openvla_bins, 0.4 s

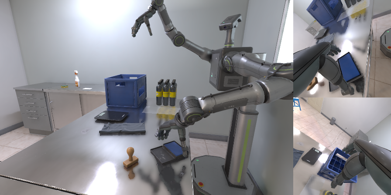R -34 -478 1086, 1 97 26, -97 -5 23, 114, tips 18 -13 147, 25 124 148, 5 125 149, -15 125 145, -33 123 122. L 128 225 680, 1 97 26, 45 22 -87, 114, tips 18 21 142, 25 -133 143, 5 -133 144, -15 -134 140, -33 -131 117. Camera 426, -1 -97 -25

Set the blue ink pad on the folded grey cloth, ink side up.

128 128 128 128 128 128 255 128 128 128 128 128 128 128 128 128 128 128 128 128 128 128 128 135 129 128 128 128 255 128 128 128 128 128 128 128 128 128 128 128 128 128 128 128
